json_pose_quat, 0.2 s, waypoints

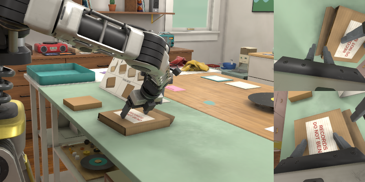R 437 141 46, -15 65 -75, 97 22 0, 90. L 553 210 63, -8 -1 -100, -97 -23 8, 26. Base. Camera 37 -927 402, 35 91 -23, 94 -35 2
{"right": {"position": [0.437, 0.141, 0.046], "rotation": [0.277, -0.582, -0.732, -0.221], "gripper": 0.090}, "left": {"position": [0.553, 0.210, 0.063], "rotation": [0.031, 0.784, -0.620, -0.027], "gripper": 0.026}, "base": [0.000, 0.000, 0.000]}

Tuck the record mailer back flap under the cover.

{"right": {"position": [0.437, 0.140, 0.030], "rotation": [0.270, -0.589, -0.731, -0.213]}, "left": {"position": [0.554, 0.210, 0.062], "rotation": [0.031, 0.783, -0.620, -0.024]}, "base": [0.000, 0.000, 0.001]}
